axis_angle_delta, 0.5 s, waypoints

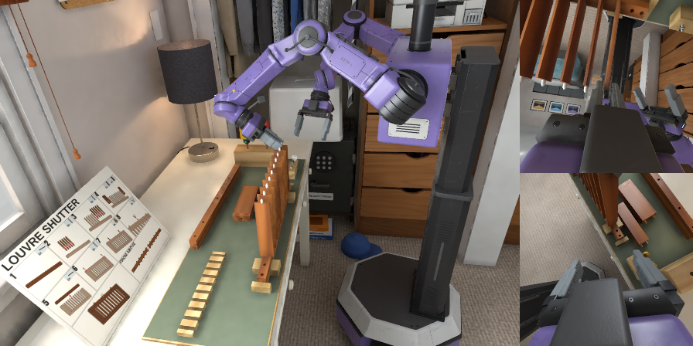R 371 78 201, 7 64 -77, 99 -12 -1, 94. L 430 237 231, -75 -17 -64, 22 -97 0, 16. Base. Camera 5 1208 746, 40 -77 -50, -91 -41 -9

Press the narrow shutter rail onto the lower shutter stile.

right position: 0.0 0.0 0.0
left position: 0.9 0.2 1.8; rotation: 0.72 -0.70 0.04 0.4
base: 0.0 0.0 0.0
